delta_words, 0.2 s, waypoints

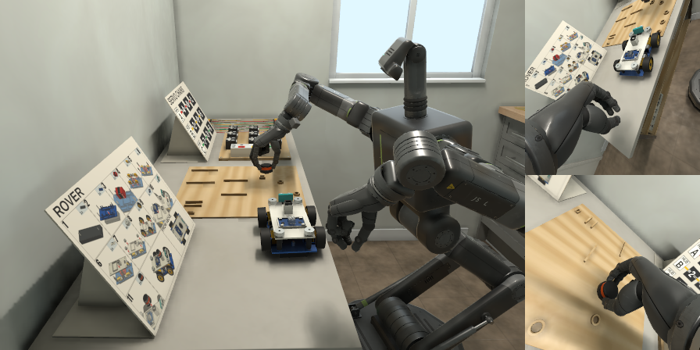R 11 468 1245, 0 100 0, -100 0 -3, 31, tips 15 23 124, 24 68 125, 6 69 126, -10 41 58, -22 40 53. L 168 400 643, 1 100 0, 78 0 -63, 5, tips 15 -36 124, 24 -56 125, 6 -57 125, -10 -40 66, -21 -39 59. Base. Camera 551, 0 38 93, 100 0 0

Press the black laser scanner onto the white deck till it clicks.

R right 11 up 22 near 67 ccw 17 close 15t502519495i499490498m500488496r500501498l500501498 L right 0 tipaway 0t500500500m500500500r499501500l500500500 B500500500
